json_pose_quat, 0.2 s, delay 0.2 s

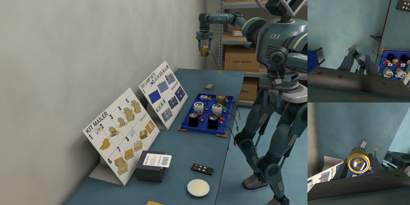R 274 -445 1090, 0 0 -100, -99 16 0, 58. L 310 335 1058, 0 0 -100, 70 -71 0, 39. Base. Camera 968 1135 1605, -16 -87 -47, -97 23 -10
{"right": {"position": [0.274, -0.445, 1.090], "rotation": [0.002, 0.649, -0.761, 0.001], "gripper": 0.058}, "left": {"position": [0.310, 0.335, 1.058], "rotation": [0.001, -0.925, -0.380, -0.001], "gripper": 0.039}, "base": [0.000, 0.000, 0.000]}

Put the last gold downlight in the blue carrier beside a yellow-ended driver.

{"right": {"position": [0.302, -0.370, 1.092], "rotation": [-0.003, 0.654, -0.757, 0.001], "gripper": 0.052}}
